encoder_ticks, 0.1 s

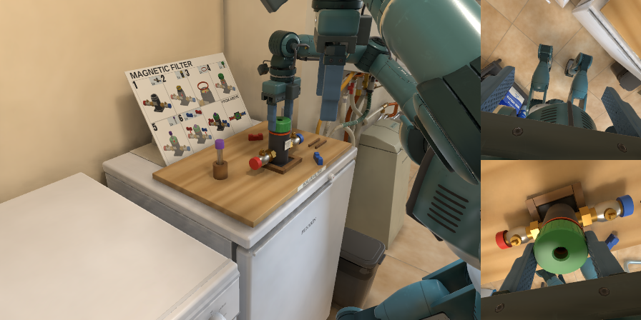R joints 135 59 -118 101 -66 98 73, 425 -314 144, 0 0 -100, -56 -83 0, 59. L joints 136 22 -84 82 133 -115 73, 345 74 331, 0 0 -100, 0 -100 0, 110. Torso joints 256. Base. Camera 391 572 474, 14 -88 -45, -99 -16 0
3588,2714,707,3199,1296,3158,2876,59,3596,2295,1093,2986,3562,740,2881,110,256,0,0,2048

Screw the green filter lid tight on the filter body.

3618,2707,669,3200,1311,3145,3199,49,3596,2295,1093,2986,3562,740,2882,110,256,0,0,2048
